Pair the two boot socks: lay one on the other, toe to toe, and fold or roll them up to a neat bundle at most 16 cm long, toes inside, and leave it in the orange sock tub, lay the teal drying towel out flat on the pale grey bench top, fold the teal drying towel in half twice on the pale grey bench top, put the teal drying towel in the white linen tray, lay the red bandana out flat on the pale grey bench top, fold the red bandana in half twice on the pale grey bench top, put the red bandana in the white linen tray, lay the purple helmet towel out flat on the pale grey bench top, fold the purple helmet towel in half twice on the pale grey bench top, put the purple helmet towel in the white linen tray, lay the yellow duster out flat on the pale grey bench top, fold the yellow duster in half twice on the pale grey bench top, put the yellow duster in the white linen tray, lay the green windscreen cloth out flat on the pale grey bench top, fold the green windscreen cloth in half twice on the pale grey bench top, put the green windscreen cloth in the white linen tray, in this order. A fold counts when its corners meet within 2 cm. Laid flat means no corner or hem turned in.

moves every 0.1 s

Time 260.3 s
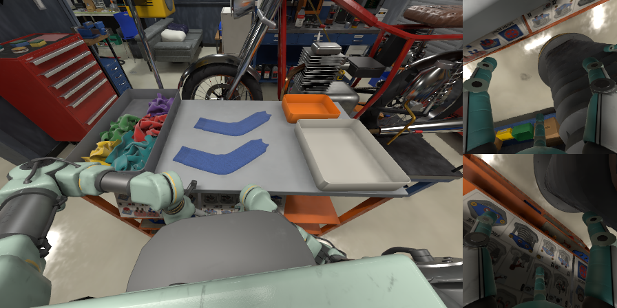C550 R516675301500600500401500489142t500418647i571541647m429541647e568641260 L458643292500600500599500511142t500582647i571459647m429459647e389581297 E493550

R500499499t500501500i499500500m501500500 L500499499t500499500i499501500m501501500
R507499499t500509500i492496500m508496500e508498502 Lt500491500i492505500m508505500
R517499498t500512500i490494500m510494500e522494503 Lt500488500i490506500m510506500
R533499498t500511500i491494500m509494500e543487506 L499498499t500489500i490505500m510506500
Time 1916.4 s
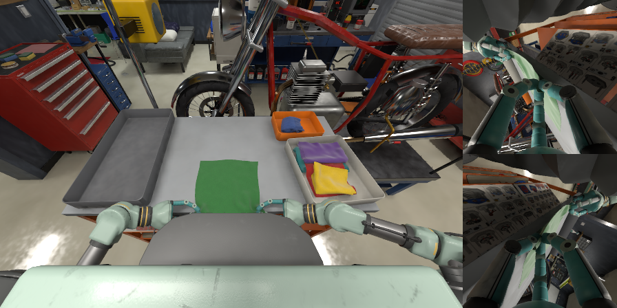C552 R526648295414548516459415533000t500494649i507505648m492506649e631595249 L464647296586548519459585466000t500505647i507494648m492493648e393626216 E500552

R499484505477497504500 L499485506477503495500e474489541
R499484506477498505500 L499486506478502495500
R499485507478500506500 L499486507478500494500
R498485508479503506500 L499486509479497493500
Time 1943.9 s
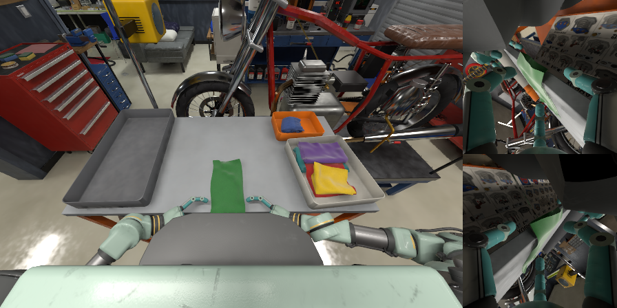C552 R515651294416547529456412516089t500448647i545526646m455526647e626601255 L473650294583547531456588484088t500552647i545474647m455474647e387622215 E500552

hold
hold
R494502502 L506502502
R489504504 L513505505
R483505507 L520505508
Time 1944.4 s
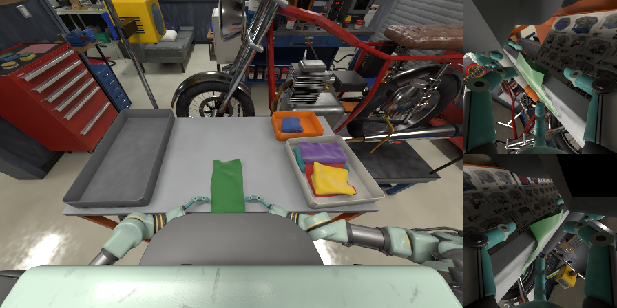C552 R513652295416547529456412516089t500448647i545526646m455526647e625602256 L475651295583547531456588484088t500552647i545474647m455474647e389623216 E500552

R481503508 L523503508
R479500508 L524501508
R479499506 L522500507
R485498504 L516499505
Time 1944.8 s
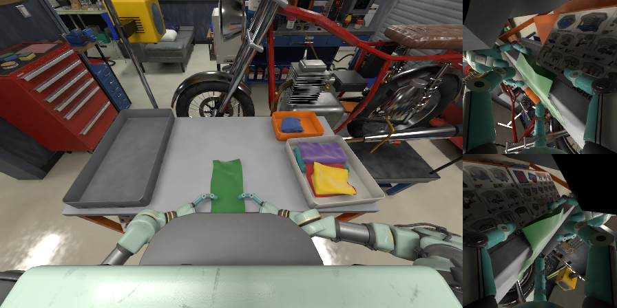C552 R507653297416547529456412516089t500448647i545526646m455526647e620607259 L482652297583547531456588484088t500552647i545474647m455474647e395628220 E500552

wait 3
Ri501500500
hold
R499499499 L500498499
R498498499 L501497498
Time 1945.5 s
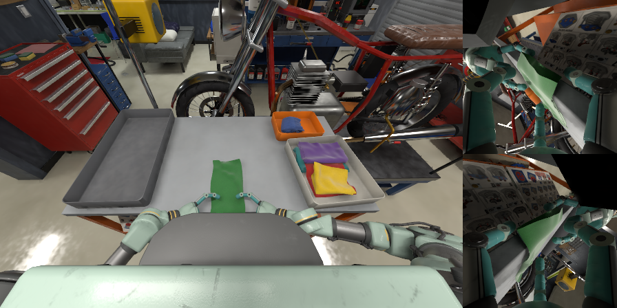C552 R505652298416547529456412516089t500448647i545526646m455526647e619609260 L484652298583547531456588484088t500552647i545474647m455474647e397630221 E500552

R497495498 L502495498
R496493497 L502493497
R496491496i502501501 L502491496i502498500
R496490495 L502490495i502497500e503502497
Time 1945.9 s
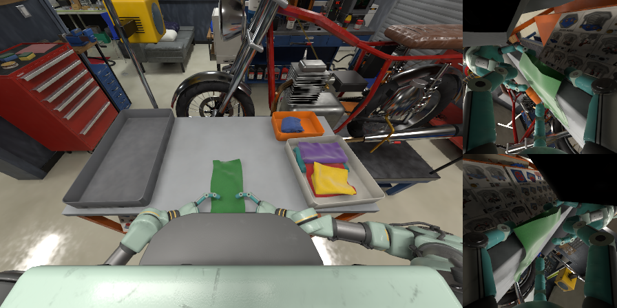C552 R504651297417547529456412516088t500448647i544525646m455526647e619609260 L484651298583547531456588484087t500552647i543476647m455474647e397630221 E500552

R497489494 L503490495i503496500
R497489495i504504501 L503490495i504495500
R497489495i505504501 L503490496i505494500
R497491497i506505501 L503491497i506493501
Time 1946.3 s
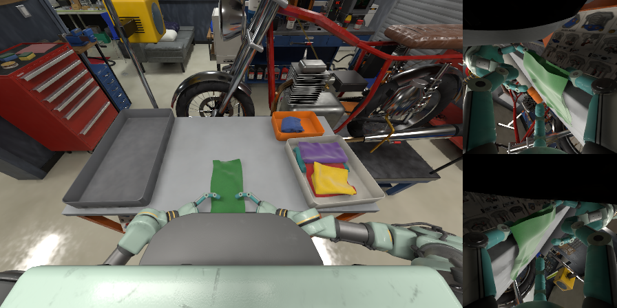C552 R504648296416547529456412516086t500448647i542523647m455526647e619608260 L485648296583547531456588484085t500552647i542477646m455474647e397630220 E500552

R497493498i507506500 Li507492501
Ri508507500 Li508492501
Ri509507500 Li509491501
Ri510508501 Li510491501
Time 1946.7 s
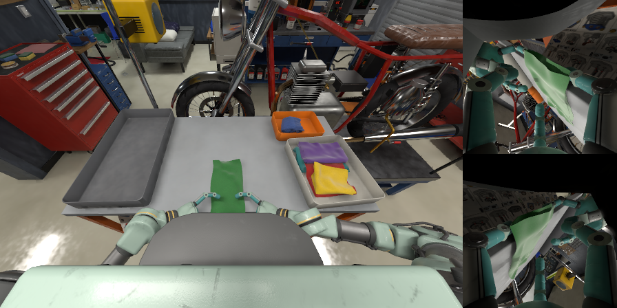C552 R504646296416547529456412516086t500448647i542523646m455526647e619608260 L485646296583547531456588484086t500552647i542477646m455474647e397629220 E500552

Ri510509501 Li510490501
Ri510509501 Li511490500
Rt500504500i499502501m503498500 Lt500496500i500497501m504502500
R497500498t500512500i490496501m510494500 L501500499t500488500i490504501m510506500
R499502497t500512500i489495500m510494500 L500502498t500488500i489505500m510506500
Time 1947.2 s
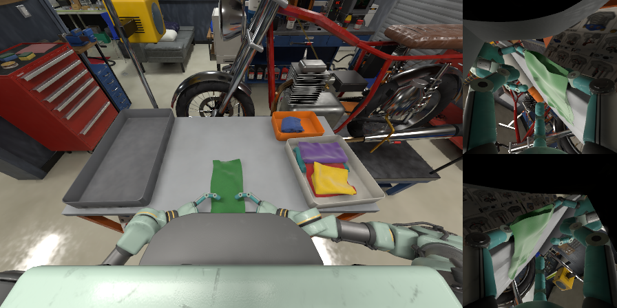C552 R503646295416546529456411516074t500455647i537522647m460523647e619608260 L485646296583547531456588484074t500545647i538478647m461477647e396629220 E500552

R502504497t500512500i489494500m510494500 L497504497t500488500i490506500m510506500
R505506497t500512500i495497500m510494500 L495505497500499500500t500488500i491506500m510506500
R505506497t500505500i495497500m509495500 L494505497t500495500i496503500m505503500
R505505497t500505500i497498500m505497500 L495504497t500495500i496502500m504502500
